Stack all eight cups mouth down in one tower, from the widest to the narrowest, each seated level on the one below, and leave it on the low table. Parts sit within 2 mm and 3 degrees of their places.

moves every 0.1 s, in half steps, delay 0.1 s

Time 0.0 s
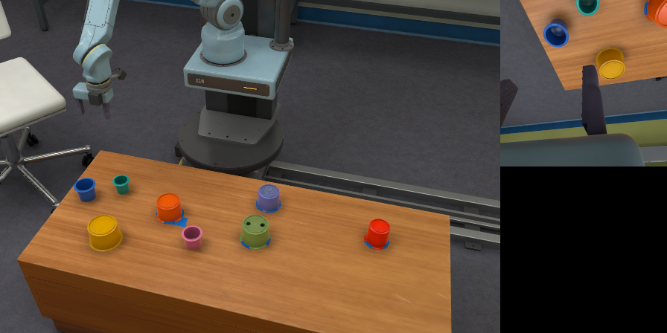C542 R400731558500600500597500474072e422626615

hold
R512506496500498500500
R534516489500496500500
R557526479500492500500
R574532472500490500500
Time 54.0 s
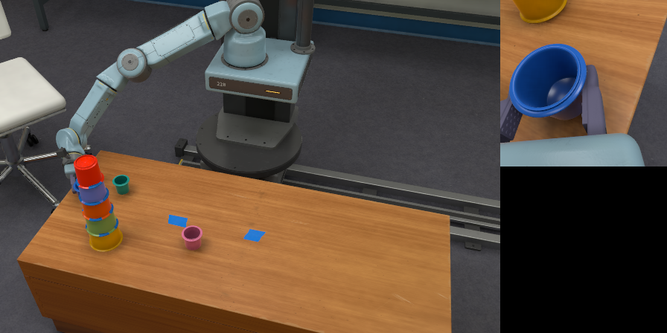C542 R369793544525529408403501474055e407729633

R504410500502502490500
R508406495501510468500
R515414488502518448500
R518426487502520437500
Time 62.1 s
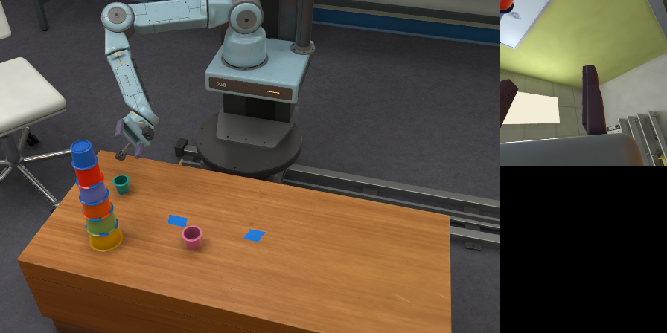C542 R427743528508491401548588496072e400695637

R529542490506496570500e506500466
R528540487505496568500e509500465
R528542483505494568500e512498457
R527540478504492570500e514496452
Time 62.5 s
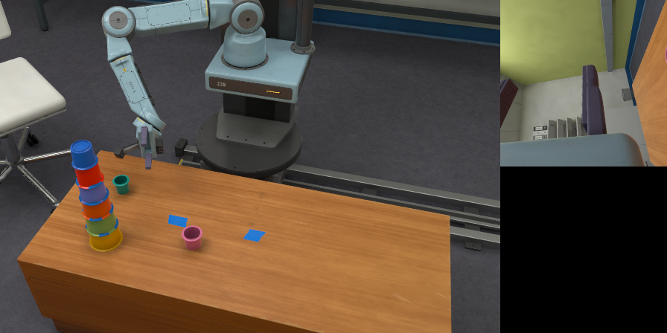C542 R433753526513501401496600500072e402695630

R525538477502490569500
R524538475502488569500
R525540473502486569500
R526540471501486566500
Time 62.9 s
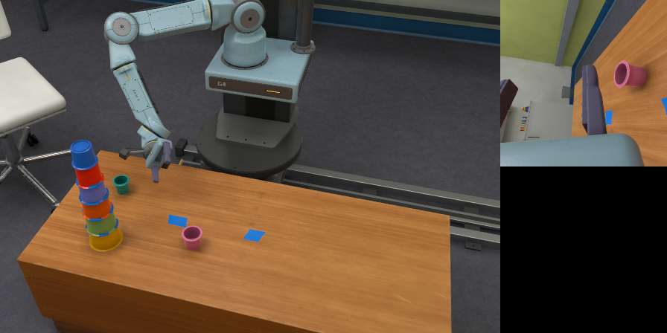C542 R439761521517510402446584500072e405693619

R526542469499484566500e527504446
R529544468498482568500
R531548469499482566500
R532548465499480561500
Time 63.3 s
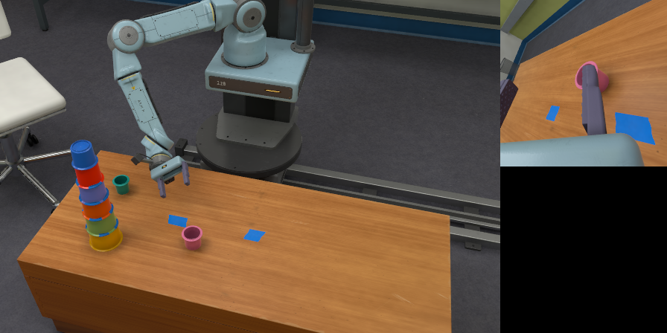C542 R445771515521520404412547490072e412694606

R530546464499482555500
R529544468498484546500
R525538473500490530500
R518530479501494515500
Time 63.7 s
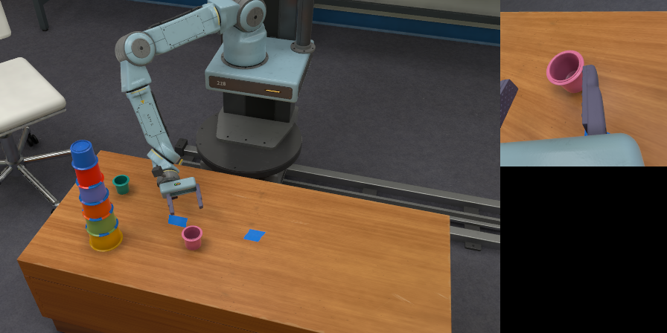C542 R452781507524528407403507477072e421696593

R510516489
Re500506500
hold
hold
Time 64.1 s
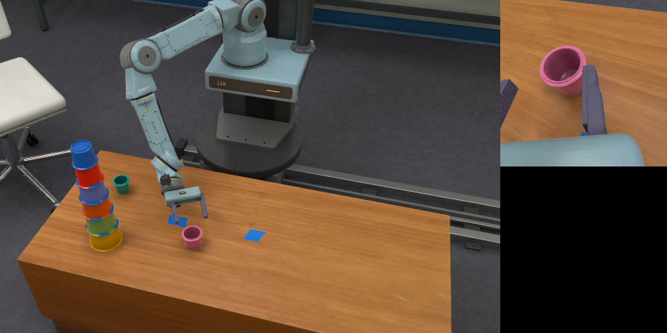C542 R455785504525529408403500474072e424699590

hold
hold
R500514494
R503530486
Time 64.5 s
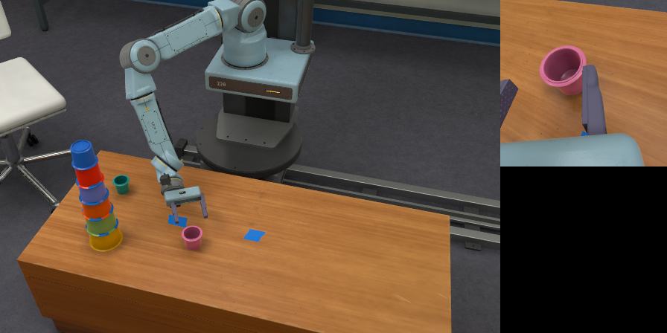C542 R454785504525529408403500474072e424699590

R505536481
R506532479
R509528476
R510522474
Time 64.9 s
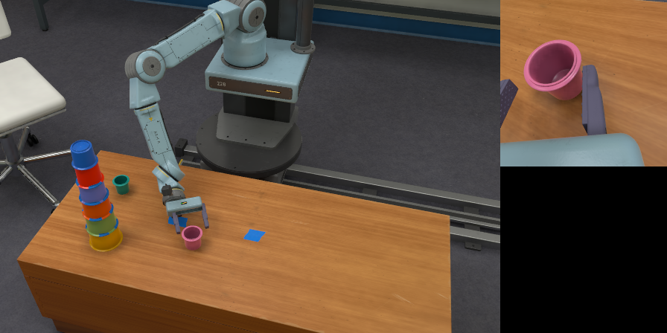C542 R456793500525529408403500474072e427706587

R511514476
R511508483
R507504492
R503502497
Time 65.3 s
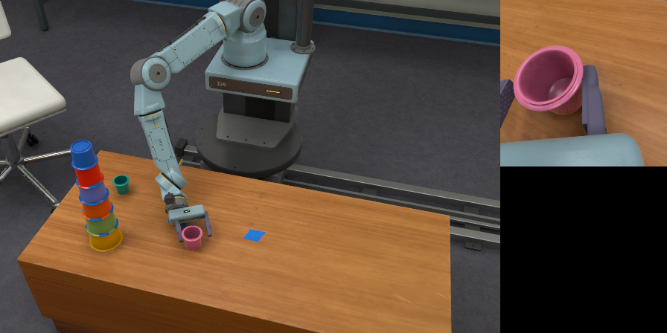C542 R458795495525529408403500474072e431710584

hold
hold
R500500500500502500475
hold
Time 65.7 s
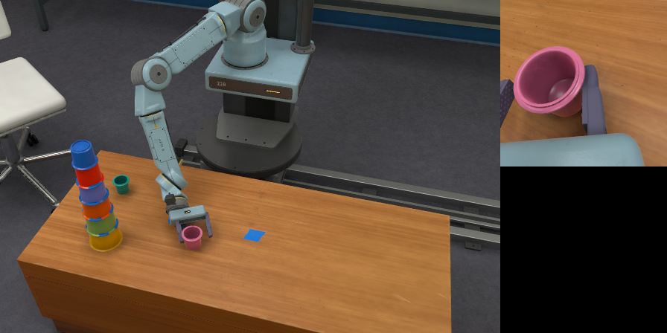C542 R458795495525530408403500474072e431711584

hold
hold
R500500500500500500496
hold
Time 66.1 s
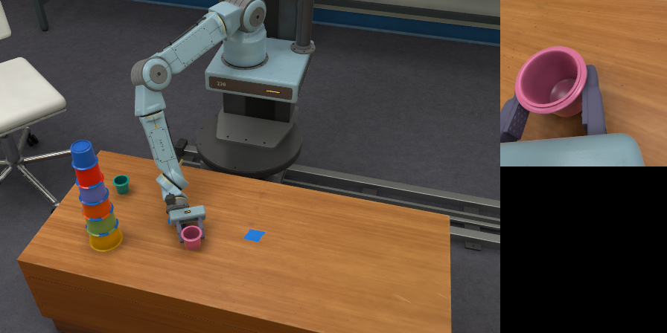C542 R458795495524529408403500475049e431711584

hold
hold
R501476503
R504450508
R517432523499498502500e479432511
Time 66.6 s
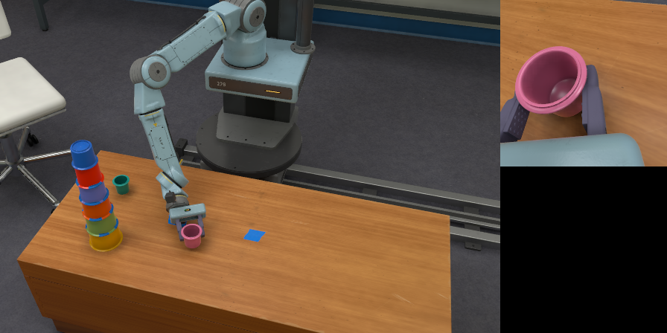C542 R458792495524529408403500475049e431709584

R531426543498496506500e477426515
R535420556491492518500
R533418559484486530500
R516418559478484541500
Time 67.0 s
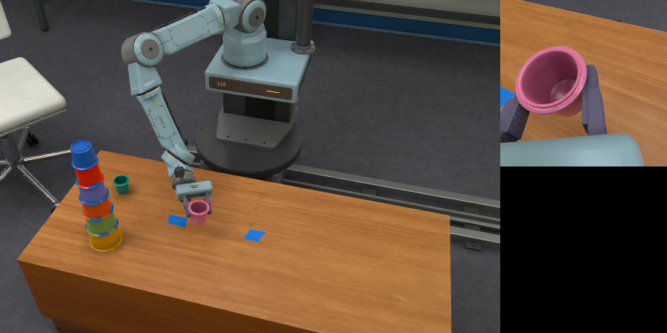C542 R464775505526528407405490471049e427693586

R497414559473482550500e482428532
R476416553471480555500e475432544
R458422544468480557500
R444428537468482558500
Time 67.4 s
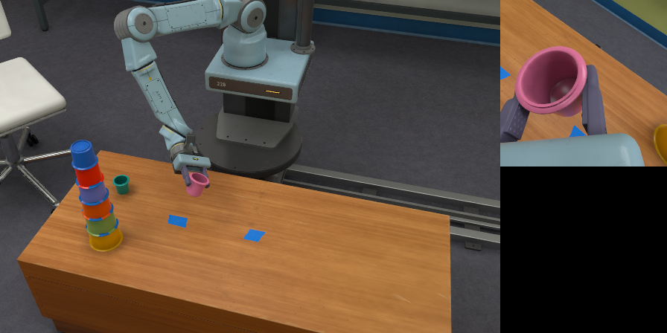C542 R462757517529520406421450465049e423676593

R436436529465484560500
R433442524465484560500
R432448522466486558500
R435448521466490558500e477480551
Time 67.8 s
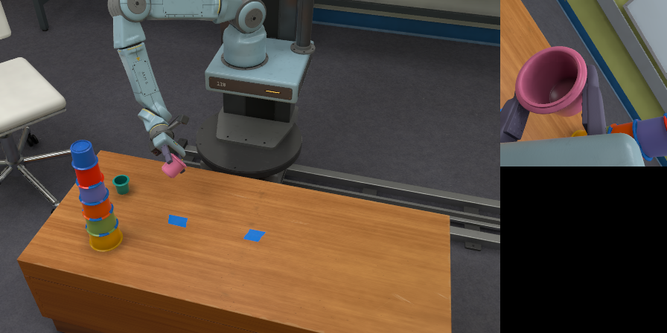C542 R448743524534510407457414475049e418665603

R435448521463492559500e475484555
R435448521463492559500e476488553
R437450521464492557500e479490550
R436448523462496556500
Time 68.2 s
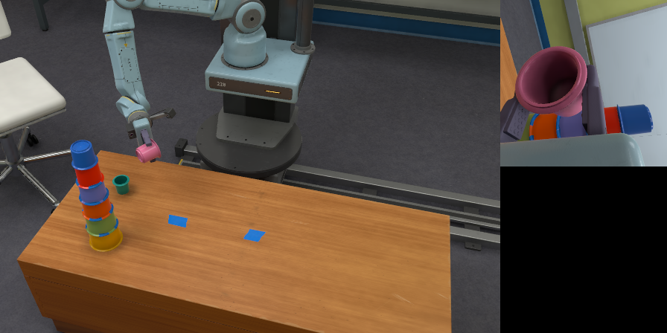C542 R434732528538500408500400500049e413661615

R436450523460498556500
R437448521460498556500
R432448522460500556500
R431446519460502556500
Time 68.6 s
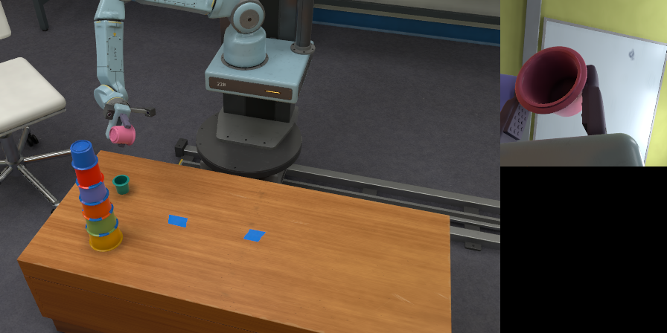C542 R420721533542490410541414529049e409660626

R426446515460504556500
R422448503459506553500
R417452488457508552500
R422464463460508549500
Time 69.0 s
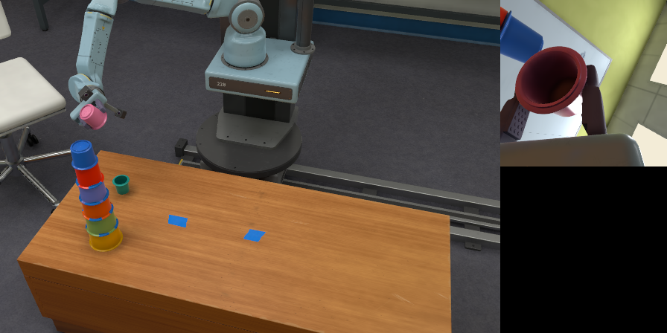C542 R403709535545481413572451549049e406662634

R432478436464510546500
R461492415466510539500
R487500408471508532500
R512504415482506519500
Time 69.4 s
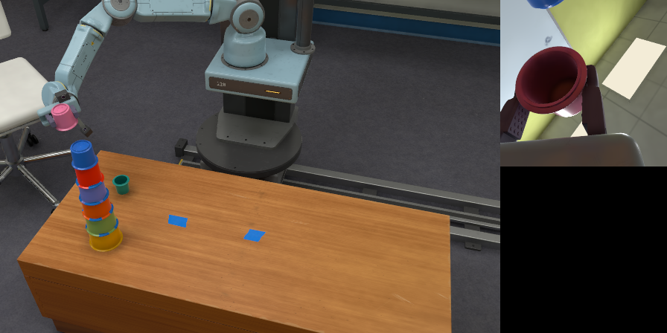C542 R391705520548473416585491552049e405676626

R526504431493504508500
R528502447
R525502462
R513502481
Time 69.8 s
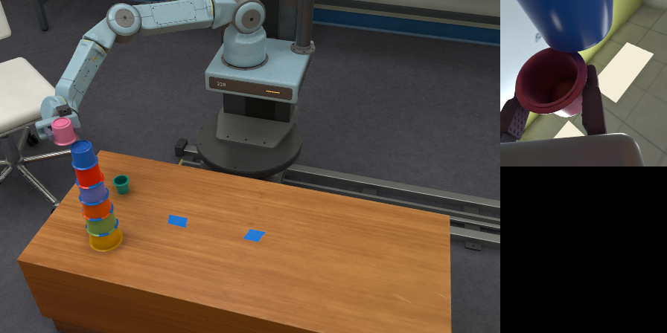C542 R396706507548471417587500550049e408684613

R507500494
hold
hold
hold
R514504497505500493500
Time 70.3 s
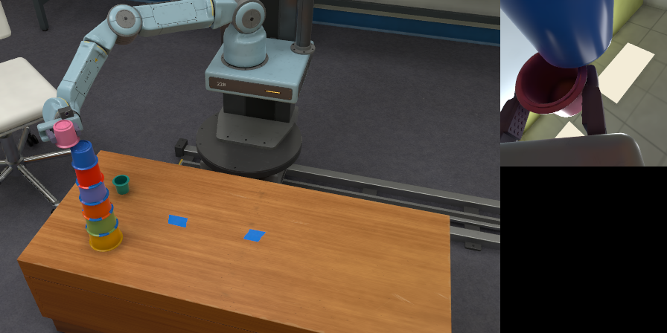C542 R397706505548471417587500550049e409684612

R530506494510500485500
R533504493511500483500
R524504494507500486500
R516504497
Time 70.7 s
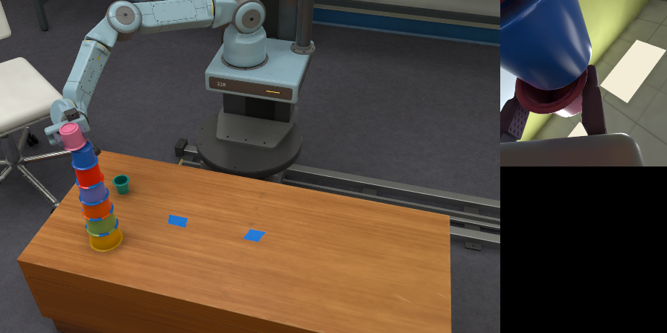C542 R402707504545472415586489550049e409681613

R510504502
R506504502495500507500
R504506501493500514500
R504508501492500516500
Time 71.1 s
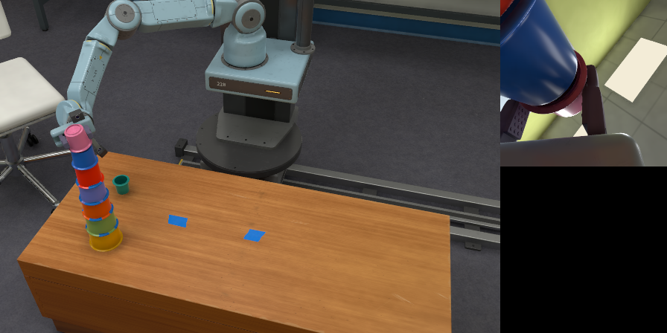C542 R404707504545471415586488549049e409681613

R504506501491500514500
R502504501495500509500
hold
hold
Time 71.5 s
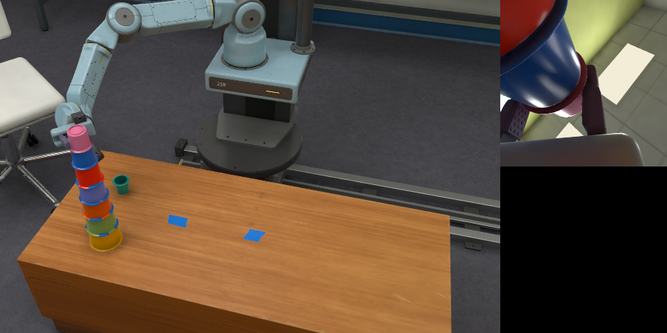C542 R405709504548471417587499550049e409683613

hold
hold
R500502500
hold
R500502500
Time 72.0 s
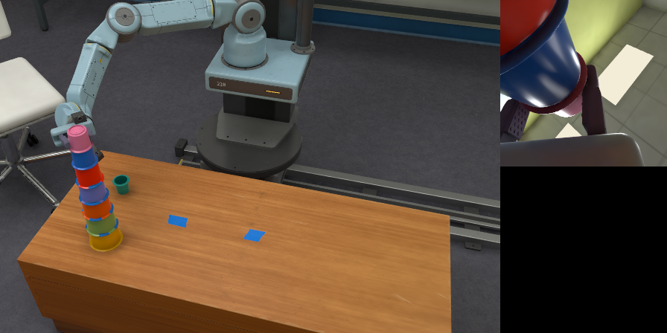C542 R405709504548471417587500550049e409683613

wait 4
R500500500500500500523
hold
hold
hold
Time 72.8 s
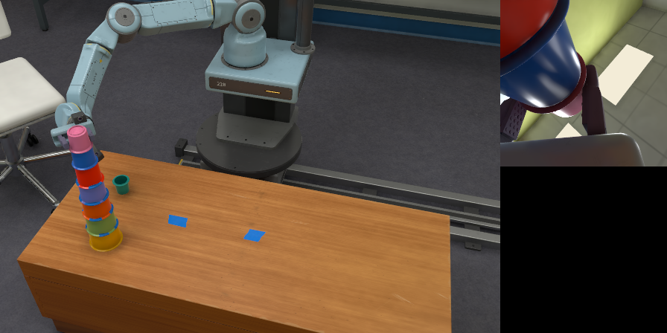C542 R405709504548471417587500550058e409684613

hold
hold
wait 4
R505500504
R507500509
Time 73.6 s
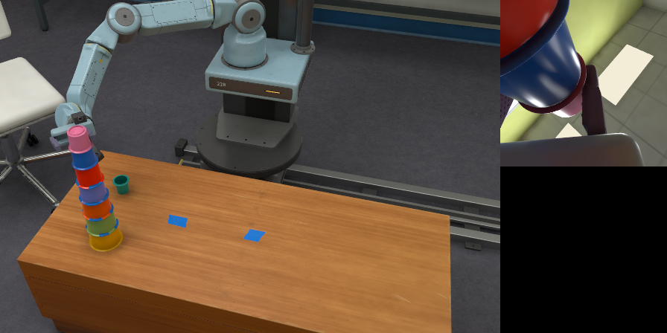C542 R405709504548471417587500550072e409684613

R495498526
R479500545
R468514563505496493500
R466534568514492486500e486496537
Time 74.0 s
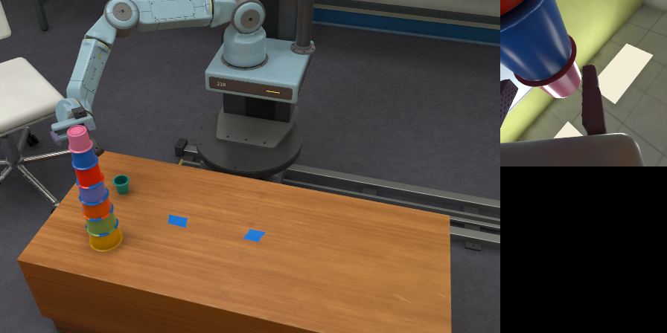C542 R403709512547471417587499550072e407682618

R476552559526486471500
R488562545538480456500
R492566533544478450500
R494558528545480453500
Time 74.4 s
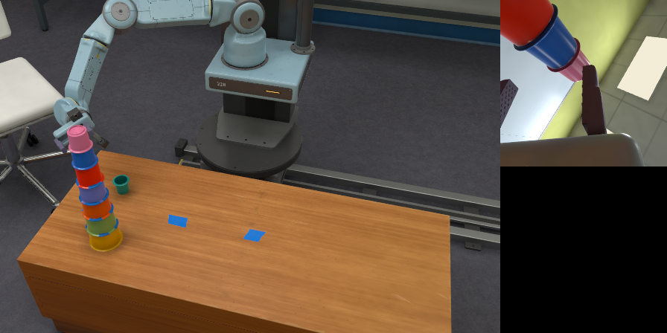C542 R398721524551478417576465556072e404682623

R495554526545482453500
R495550524546484451500
R495550524548486452500
R496548522547486454500
